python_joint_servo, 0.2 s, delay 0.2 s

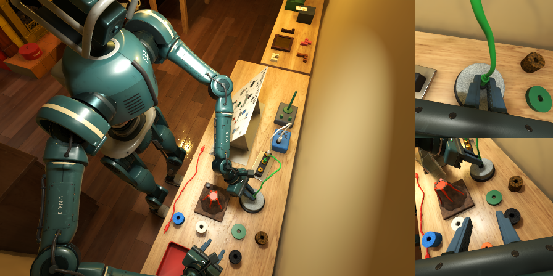R joints 59 65 -85 76 134 -52 -90, 488 -320 155, 20 68 -70, 96 -28 0, 44. L joints 65 -4 -115 60 22 -52 99, 566 -67 67, 71 -9 -70, -13 -99 0, 13. Torso joints 493. Base. Camera 505 -407 996, -20 50 -85, 94 35 -1
right.servo_j([1.037, 1.132, -1.492, 1.330, 2.347, -0.912, -1.578])
right.gripper.move(0.044)
left.servo_j([1.138, -0.069, -2.011, 1.049, 0.378, -0.907, 1.736])
left.gripper.move(0.013)
torso.move(0.493)
base.move(0.000, 0.000, 0.000)

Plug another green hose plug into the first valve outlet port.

right.servo_j([1.036, 1.132, -1.492, 1.331, 2.347, -0.911, -1.578])
left.servo_j([1.143, -0.066, -2.007, 1.056, 0.379, -0.911, 1.733])
left.gripper.move(0.000)
